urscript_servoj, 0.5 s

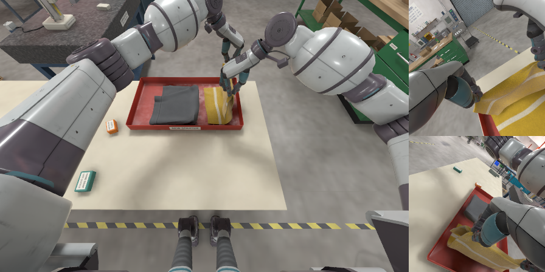R joints 80 49 -57 109 95 -74 -39, 628 -114 196, 1 0 -100, 0 100 0, 0, tips 20 44 154, 30 62 155, 5 63 155. L joints 98 12 -72 61 97 -70 -48, 829 -128 192, 0 1 -100, 1 100 1, 0, tips 19 -54 152, 31 -61 154, 5 -56 152. Torso joints 486. Base. Head 0 62. Camera 176 0 631, 47 0 -88, 0 -100 0
servoj([1.3982, 0.8466, -1.0011, 1.8975, 1.6555, -1.2854, -0.6778]) # right
rq_move(255) # right
set_thumb([0.020, 0.044, 0.154]) # right
set_index([0.030, 0.062, 0.155]) # right
set_middle([0.005, 0.063, 0.155]) # right
servoj([1.7078, 0.2119, -1.2642, 1.0662, 1.6983, -1.2193, -0.8449]) # left
rq_move(255) # left
set_thumb([0.019, -0.054, 0.152]) # left
set_index([0.031, -0.061, 0.154]) # left
set_middle([0.005, -0.056, 0.152]) # left
set_torso([0.486])
set_base([0.000, 0.000, 0.0000])
set_head([0.0007, 1.0834])

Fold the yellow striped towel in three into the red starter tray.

servoj([1.3516, 0.8838, -1.0002, 1.8820, 1.6610, -1.2625, -0.7451]) # right
set_thumb([0.027, 0.085, 0.136]) # right
set_index([0.028, 0.036, 0.142]) # right
set_middle([0.007, 0.050, 0.147]) # right
servoj([1.6877, 0.1645, -1.2895, 1.0173, 1.6916, -1.1789, -0.8600]) # left
rq_move(254) # left
set_thumb([0.026, -0.087, 0.135]) # left
set_index([0.028, -0.035, 0.142]) # left
set_middle([0.007, -0.050, 0.148]) # left
set_torso([0.488])
set_head([-0.0014, 1.0821])
